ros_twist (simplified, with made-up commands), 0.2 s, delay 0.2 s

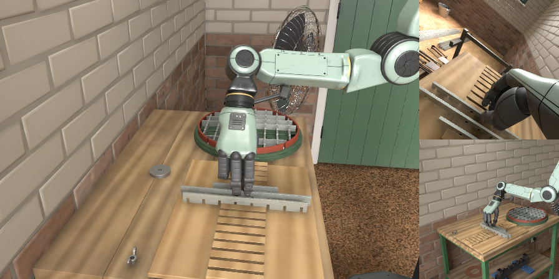R 593 54 60, -1 -1 -100, 33 94 -1, 8, tips 19 42 149, 30 70 150, 8 69 150, -13 49 79. Base. Camera 776 733 514, -14 -88 -44, -99 16 -1

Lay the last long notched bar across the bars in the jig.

twist: {linear: {x: 0.001, y: -0.003, z: -0.010}, angular: {x: 0.00, y: 0.00, z: 0.00}}
gripper: {position: 0.008}
thumb: {thumb_x: 0.000, thumb_y: 0.000, thumb_z: 0.000}
index: {index_x: 0.000, index_y: 0.000, index_z: 0.000}
middle: {middle_x: 0.000, middle_y: 0.000, middle_z: 0.000}
ring: {ring_x: 0.000, ring_y: 0.000, ring_z: 0.000}
cmd_vel: {linear: {x: 0.000, y: 0.000}, angular: {z: 0.00}}
